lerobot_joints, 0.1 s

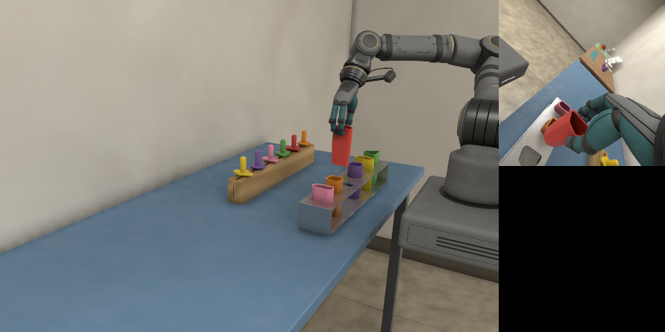R joints 91 64 108 121 -30 66 -53, 364 29 216, 1 0 -100, 14 99 0, 27, tips 12 18 105, 21 57 106, 5 57 105. Torso joints 587. Base. Camera 7 1024 452, 50 -81 -30, -85 -53 1
{"j1.pos": 91.2, "j2.pos": 64.3, "j3.pos": 108.3, "j4.pos": 121.4, "j5.pos": -30.3, "j6.pos": 66.1, "j7.pos": -53.3, "grip.pos": 33, "thumb_x.pos": 12.2, "thumb_y.pos": 18.3, "thumb_z.pos": 104.5, "index_x.pos": 20.6, "index_y.pos": 57.4, "index_z.pos": 105.7, "middle_x.pos": 5.3, "middle_y.pos": 57.4, "middle_z.pos": 105.4, "t1.pos": 586.9, "forward.pos": 0.0, "left.pos": 0.0, "turn_left.pos": 0.0}

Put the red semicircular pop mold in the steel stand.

{"j1.pos": 90.9, "j2.pos": 69.6, "j3.pos": 100.9, "j4.pos": 120.3, "j5.pos": -34.5, "j6.pos": 70.7, "j7.pos": -64.2, "grip.pos": 14, "thumb_x.pos": 12.7, "thumb_y.pos": 24.8, "thumb_z.pos": 103.4, "index_x.pos": 20.1, "index_y.pos": 53.4, "index_z.pos": 104.8, "middle_x.pos": 5.1, "middle_y.pos": 54.8, "middle_z.pos": 104.1, "t1.pos": 586.9, "forward.pos": 0.0, "left.pos": 0.1, "turn_left.pos": 0.0}
